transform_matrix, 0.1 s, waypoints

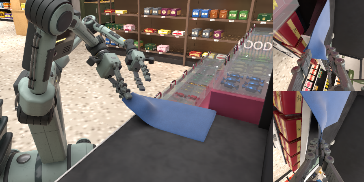R 371 -240 1019, 31 -76 -57, 43 -42 80, 2. L 473 -104 1005, 2 -93 -37, 34 -34 88, 42. Camera 243 -920 1350, 21 89 -41, 97 -24 -1
right matrix: 0.846 0.434 0.309 0.371 0.493 -0.418 -0.763 -0.240 -0.202 0.798 -0.567 1.019; gripper: 0.002
left matrix: 0.940 0.340 0.022 0.473 0.145 -0.339 -0.930 -0.104 -0.309 0.877 -0.368 1.005; gripper: 0.042

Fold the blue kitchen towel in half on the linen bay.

right matrix: 0.847 0.434 0.308 0.371 0.492 -0.418 -0.764 -0.240 -0.202 0.798 -0.567 1.019; gripper: 0.000
left matrix: 0.949 0.314 0.033 0.467 0.135 -0.310 -0.941 -0.087 -0.286 0.897 -0.336 0.970
